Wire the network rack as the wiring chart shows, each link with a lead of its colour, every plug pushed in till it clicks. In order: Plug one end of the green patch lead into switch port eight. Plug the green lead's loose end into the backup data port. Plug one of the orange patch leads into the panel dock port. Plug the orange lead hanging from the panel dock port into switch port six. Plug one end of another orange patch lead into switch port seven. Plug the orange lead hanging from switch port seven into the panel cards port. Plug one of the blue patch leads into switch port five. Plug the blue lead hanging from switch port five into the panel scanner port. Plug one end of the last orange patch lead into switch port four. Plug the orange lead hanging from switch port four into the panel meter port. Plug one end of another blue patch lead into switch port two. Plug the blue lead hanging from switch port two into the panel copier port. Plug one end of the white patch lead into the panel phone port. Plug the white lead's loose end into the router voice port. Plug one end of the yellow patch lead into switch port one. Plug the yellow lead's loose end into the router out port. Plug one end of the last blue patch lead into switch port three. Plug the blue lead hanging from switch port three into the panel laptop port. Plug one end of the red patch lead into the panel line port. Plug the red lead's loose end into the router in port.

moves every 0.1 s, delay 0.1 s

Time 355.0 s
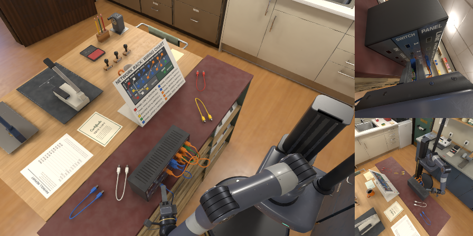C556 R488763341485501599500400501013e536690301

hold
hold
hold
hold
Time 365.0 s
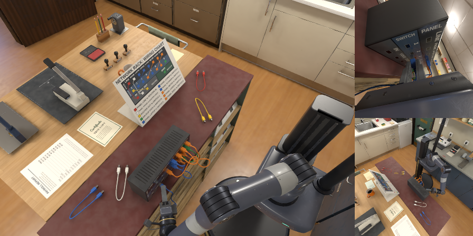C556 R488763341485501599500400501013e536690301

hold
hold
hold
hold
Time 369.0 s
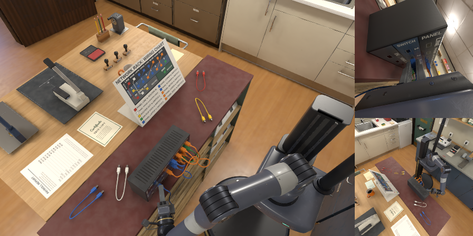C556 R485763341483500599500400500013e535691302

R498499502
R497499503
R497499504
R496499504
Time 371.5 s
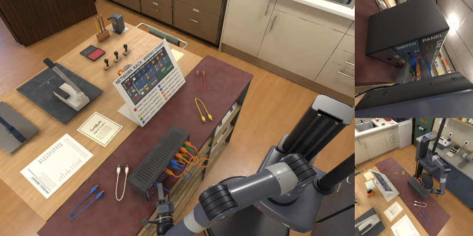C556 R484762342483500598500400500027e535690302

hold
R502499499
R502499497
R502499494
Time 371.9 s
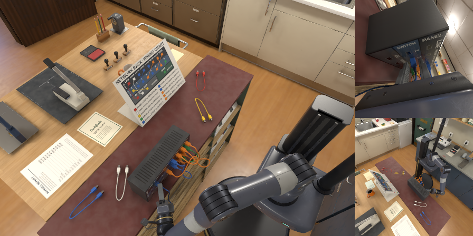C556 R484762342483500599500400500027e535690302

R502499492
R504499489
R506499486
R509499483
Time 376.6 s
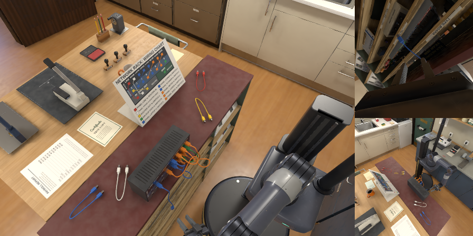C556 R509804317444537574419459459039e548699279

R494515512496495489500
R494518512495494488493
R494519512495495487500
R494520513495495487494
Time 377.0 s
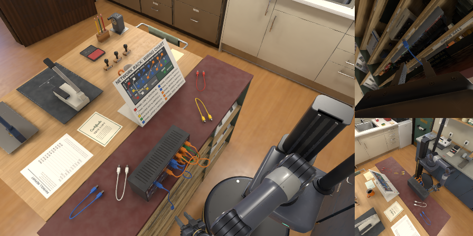C556 R507811322446549569416470455039e543698285

R493519513494494487500
R493518513493494487500
R494517512493495489500
R495516511494495491500
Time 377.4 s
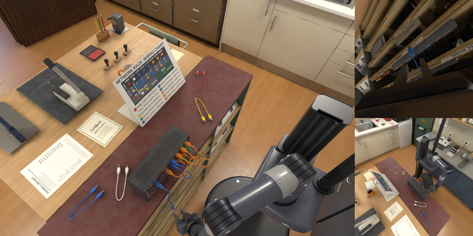C556 R504819327452564560415483450033e537697295

R497511508496496494500
R499506505497498496503
R500502502
hold
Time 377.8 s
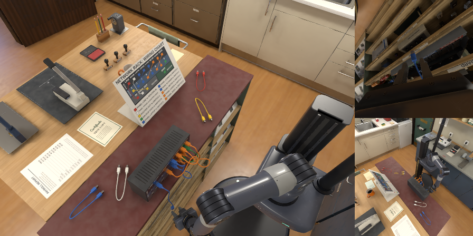C556 R502825331456573553416488447033e533698302

R500499500500500500495
hold
hold
hold
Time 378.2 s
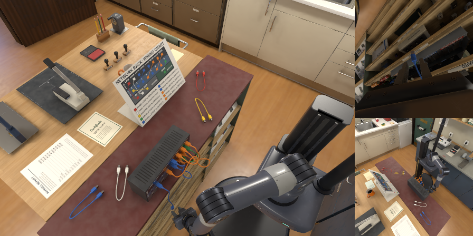C556 R502825331457573552416489447031e533697303

hold
R501501501
R500502502
R499502503
R498503504
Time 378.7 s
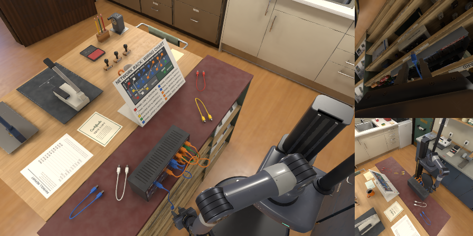C556 R502825331457573552416489447031e533698303

R498503504
R498503503
R498503503
R498504503500500499500
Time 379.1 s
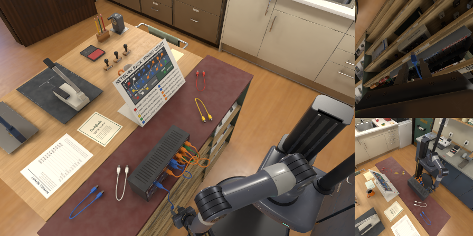C556 R501827333457573552416489447031e532699304

R498505503
R498505503
R498505504
R498504503
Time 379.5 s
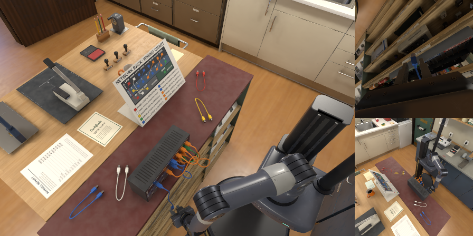C556 R499829334457574552416489447031e531701305

R498504503
R498504503
R498504503
R498503503
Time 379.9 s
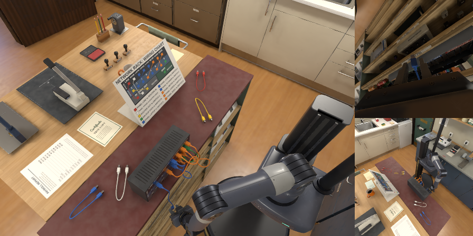C556 R498831335458574553416489447031e530704307

R499503503
R499502503
R499501502
hold
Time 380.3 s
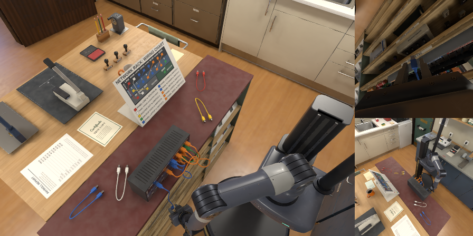C556 R497833336457574552416489447031e530705308

hold
hold
R501499500499500500469
hold
hold
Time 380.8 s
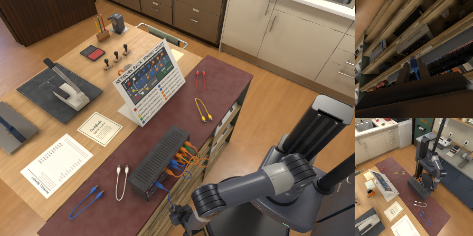C556 R497833336457574552416489447021e530705308

hold
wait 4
R502498500
R504496499
R507491496
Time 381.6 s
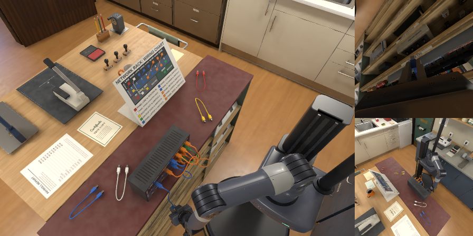C556 R498832336458574552416489447015e530705308

R509487494
R512485492500501501500
R514483491499502502500
R516481493497505503500
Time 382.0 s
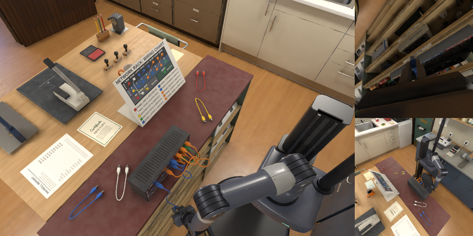C556 R501828334457574552416488447015e531700305

R517480495495508504500
R517480497493510505500
R518479497492511506500
R518479497492512506500
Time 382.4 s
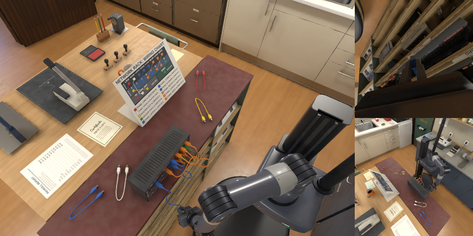C556 R508819331458575551412480457015e535691302

R518479498493513506500
R517479498493513507500
R515479497492512507500
R512479498492512507500
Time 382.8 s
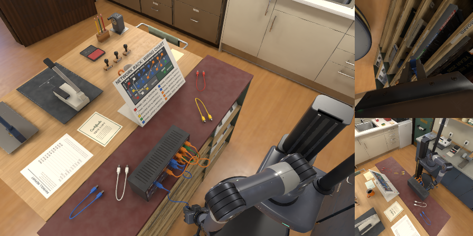C556 R516810330460577550408467477015e539681301

R508479500492512507500
R504479501492512508500
R502479501492512509500
R501479500492512509500
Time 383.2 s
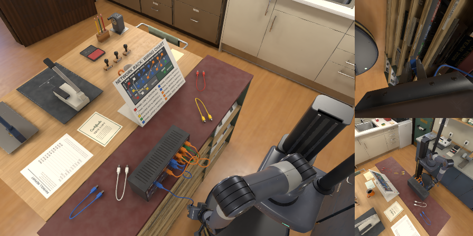C556 R520801329460579547410455499015e544671302

R501479500492512509500
R500479500492513509500
R499480500492512509500
R499480500491512508500
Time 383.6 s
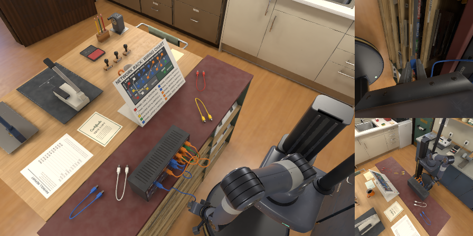C556 R520792329458579545419445521015e549662305

R499479500491512509500
R499479501491512509500
R499480500491512509500
R499479501491512509500
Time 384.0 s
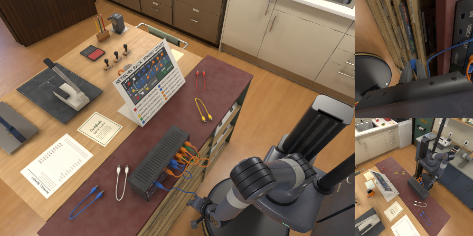C556 R519784329455579542432439542015e554653309

R499478501491511509500
R500478501491511509500
R501480500491511509500
R501488499494507506500
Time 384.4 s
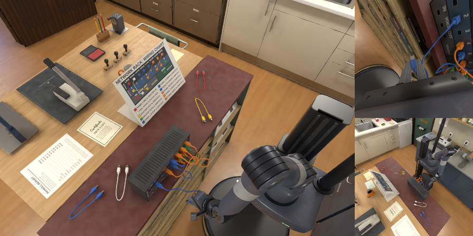C556 R519774329452578539450439561015e561645313

R500496500
hold
hold
R500491500496505504500
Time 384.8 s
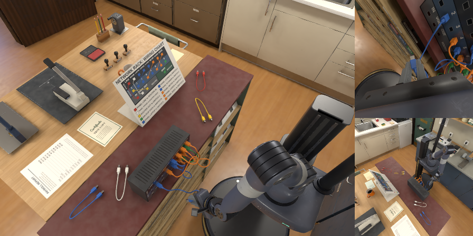C556 R519771329450578538457440567015e564643314

R500482499491510507500
R500480500490511509500
R499480501490512509500
R498481502490512509500
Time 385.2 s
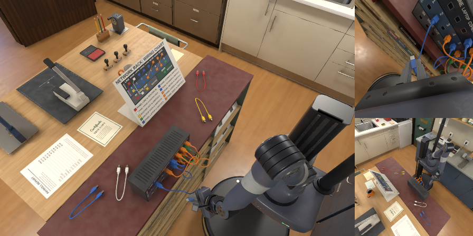C556 R519766329448577536470444577015e569639317

R498482503490512509500
R498484506490511508500
R498486509491511507500
R498488511491512507500
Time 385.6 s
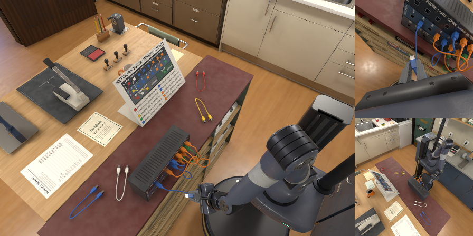C556 R518758330444576534492454589015e576634321

R498488513492513507500
R498488514492513507500
R498489514492514507500
R497489513491513507500
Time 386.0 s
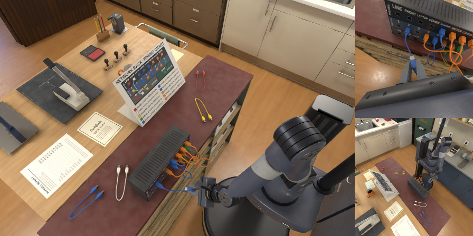C556 R517753335443574535513466593015e580631326

R497489513491513507500
R496490513492513507500
R495492513492513507500
R492496512492513506500
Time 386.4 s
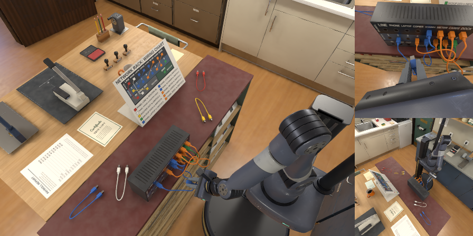C556 R515748341442573537534481592015e584629330

R490499512492513506500
R488502512493511505500
R487503512494508504500
R485505511497505503500
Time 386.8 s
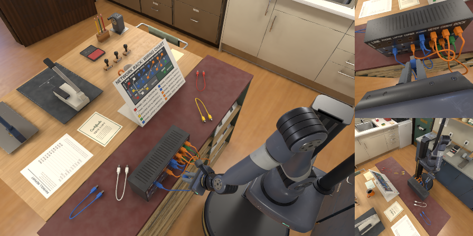C556 R511748346443572539552496585015e582630331

R484506510499503501500
R484506510
R486506511
R488504510
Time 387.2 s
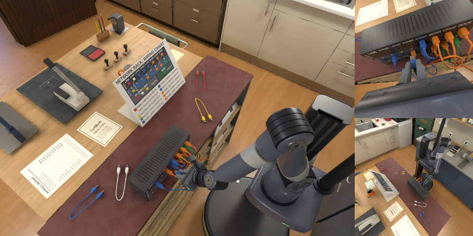C556 R504750351443572539557499582015e576633333

R490502507
R494500505
R496499503
hold
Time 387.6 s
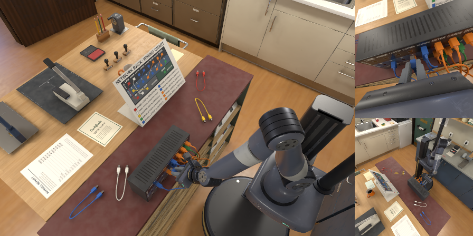C556 R500752354443572539556499583015e572634335

hold
R501500500499500500500
hold
hold
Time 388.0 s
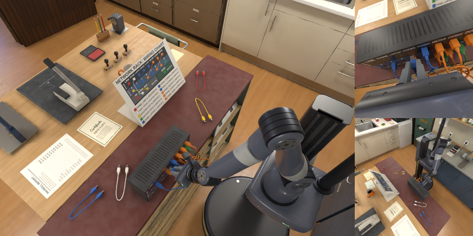C556 R499752354443573539556500583015e572634335

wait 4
R500500499
hold
hold
hold
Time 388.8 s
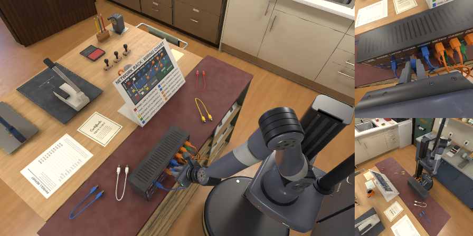C556 R499752354443573539556500583015e572634335

R500499501501500501500
R499499502501500502500
R498500502501500502500
R497500501501500502500
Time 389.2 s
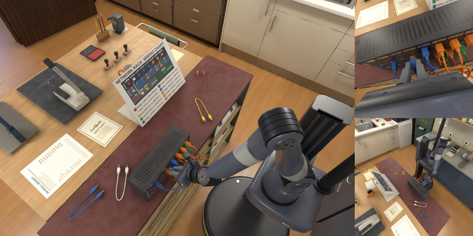C556 R499752355442571539556500583015e572634335

R497499501501500502500
R498499501501500501500
R499500502
R498500501
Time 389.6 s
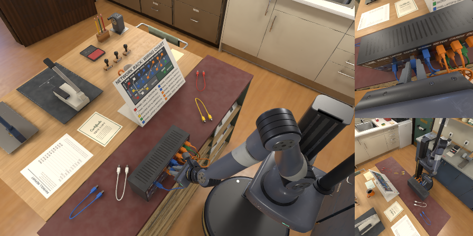C556 R498752355441570540556500583015e570635335

R498500501
R499499501
R499499502
R498499502
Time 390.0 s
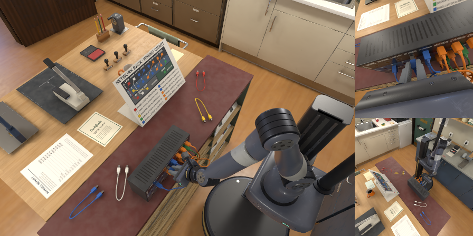C556 R497752356441570540556500583015e570635335

R498500501
R498500501
R498500501
R498500501
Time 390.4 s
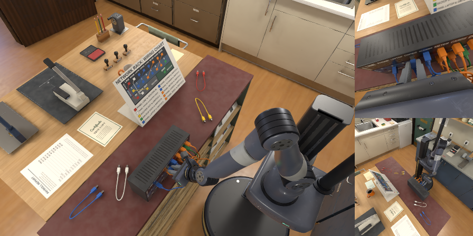C556 R496752356441570540556500583015e570636335

R498500502
R498500502
R498500502
R498500502
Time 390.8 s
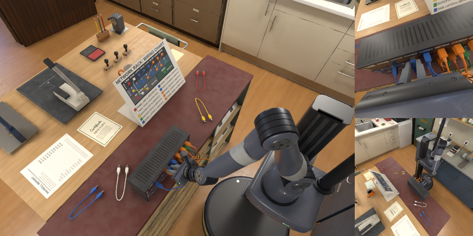C556 R496752357441570540556500583015e569636335

R498500502
R498500502
R497500502
R496500503
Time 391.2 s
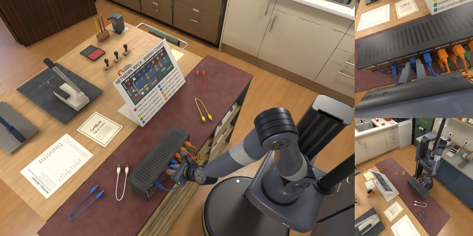C556 R495752357441570540556500583015e569636336

R496500503
R495500503
R495500504
R494500504
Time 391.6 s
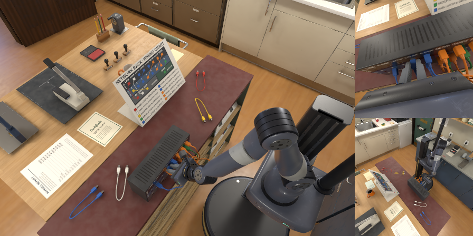C556 R495752357441570540556500583015e569636336

R495500504
hold
hold
R498500502
R500501500
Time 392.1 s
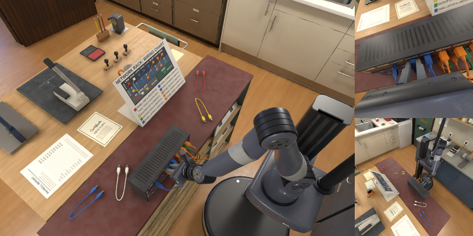C556 R494752357441570540556500583015e569636336

R501501499
R502500499
hold
R502500499
hold
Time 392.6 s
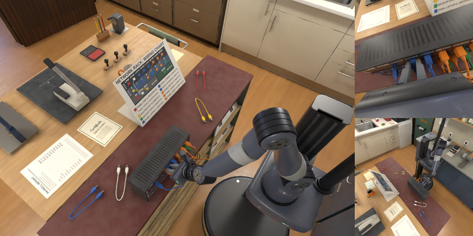C556 R494752357441569541556500583015e569636336

hold
hold
R501499500500500500500
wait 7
R501500500500500500515
R501500500500500500510
hold
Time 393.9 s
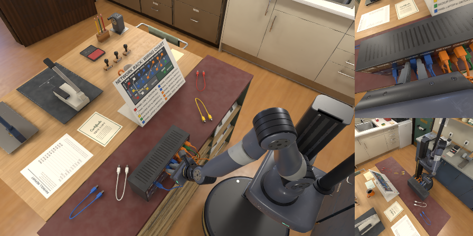C556 R494752357441570541556500583023e569636336

R500499500
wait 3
R502499499
R504498498
R505496497
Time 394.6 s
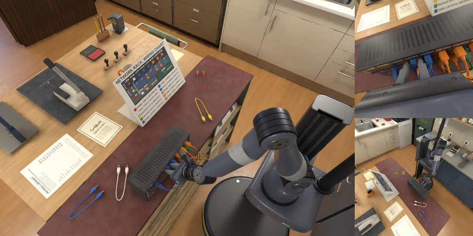C556 R494751357441569541556500583025e569636336

R506494496
R508493494
R511492492
R513490491
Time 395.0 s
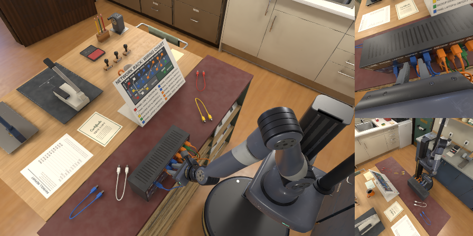C556 R497749356441569541556500583025e572634335

R514488490501502501500
R511484490502504502500
R507481491503507503504
R502477493504510504500
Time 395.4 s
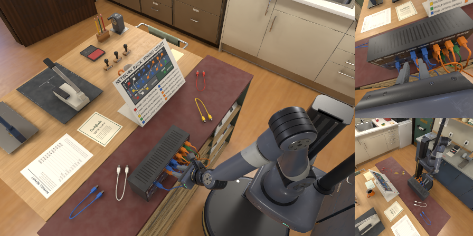C556 R502744351441568543559500581025e579631333

R498475493504512505500
R494478496504514504500
R491481498503515503500
R488487501502516502500
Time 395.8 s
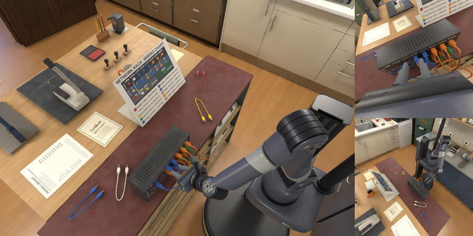C556 R502734348445561557572500570029e582630329

R487492503502517502500
R485496504501517501503
R485496504499517500500
R485496505498517500500
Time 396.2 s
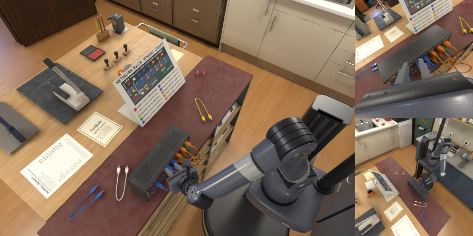C556 R496730349460559570587500550030e575634326

R486497504498516500496
R486498502497515500500
R486498501497515500500
R487498502496515499500
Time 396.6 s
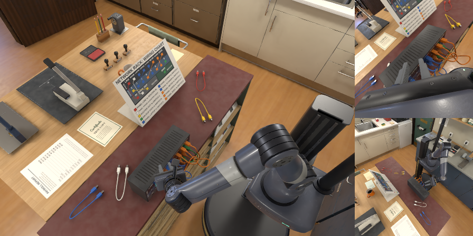C556 R490729350478562576596501527028e566639324

R488498502495514499500
R488498502495514500500
R488499502494513500500
R489500502494512499505
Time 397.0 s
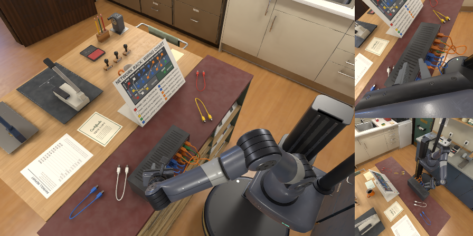C556 R484728351495567574600501506028e557645325

R491499501495510499500
R494499501496507500497
R497498501497505500500
R499499501
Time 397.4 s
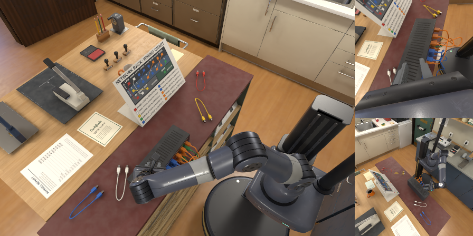C556 R479728351507573568600500490031e551651326

hold
hold
R501499500
hold
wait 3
